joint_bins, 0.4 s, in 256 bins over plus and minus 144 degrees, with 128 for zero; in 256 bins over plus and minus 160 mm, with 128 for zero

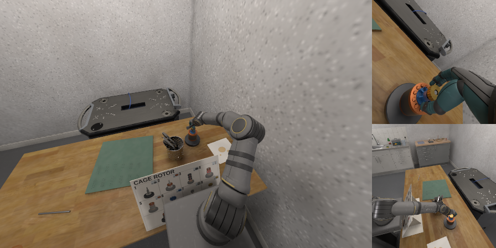R joints 48 54 46 93 -72 23 38, 591 -97 144, -4 -1 -100, 100 -3 -4, 39, tips 13 13 105, 20 65 106, 5 65 106. Torso joints 591. Base. Camera 17 134 816, 67 -21 -71, -30 -95 0

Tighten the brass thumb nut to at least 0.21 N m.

128 148 146 107 141 156 69 126 128 128 128 128 128 128 128 128 128 128 128 128 128
